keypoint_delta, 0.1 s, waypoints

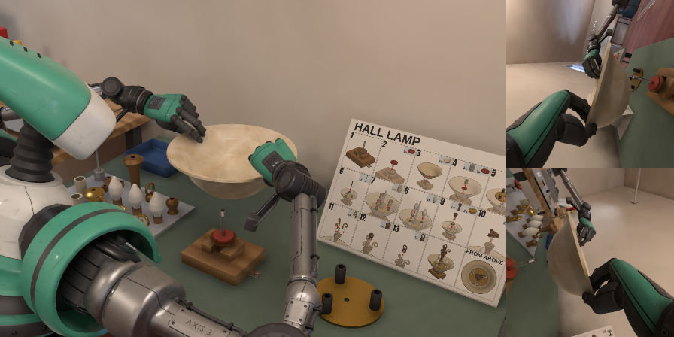R 46 549 996, 18 65 74, -63 -50 60, 1, tips 16 41 123, 21 58 125, 4 55 125, -12 49 120, -27 54 110. L -123 551 1182, 74 66 10, -53 49 69, 1, tips 16 -41 123, 25 -58 125, 7 -56 124, -10 -43 56, -22 -42 51. Base. Camera 1504, 1 47 88, 100 -1 0

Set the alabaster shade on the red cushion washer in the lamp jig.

R487493456492506494498511489t500517493i499487495m500492496r500500500l500500500 L489492454494505493490509500t500481492i497514494m499509496r500500500l500500500 B500500500
